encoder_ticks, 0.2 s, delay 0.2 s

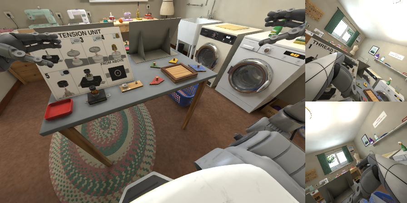R joints 7 54 86 119 -101 89 -126, 336 -561 1107, 86 44 -26, 51 -76 40, 104, tips 9 -10 133, 25 112 135, 7 113 135, -11 113 131. L joints 43 49 -6 106 -80 47 -131, 574 112 1063, -10 -97 -21, -96 15 -25, 104, tips 9 10 133, 25 -112 135, 7 -113 135, -11 -113 131. Torso joints 480. Base. Head -25 46. Camera 126 -37 1180, 63 -29 -72, -42 -91 0
2123,2663,3026,3402,904,3066,617,104,9,-10,133,25,112,135,7,113,135,-11,113,131,2533,2610,1977,3256,1138,2586,554,104,9,10,133,25,-112,135,7,-113,135,-11,-113,131,480,0,0,2048,1764,2569

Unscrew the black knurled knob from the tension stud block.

2123,2662,3027,3400,904,3066,615,104,9,-10,133,25,112,135,7,113,135,-11,113,131,2535,2611,1976,3257,1137,2586,556,104,9,10,133,25,-112,135,7,-113,135,-11,-113,131,480,-11,-14,2011,1764,2569
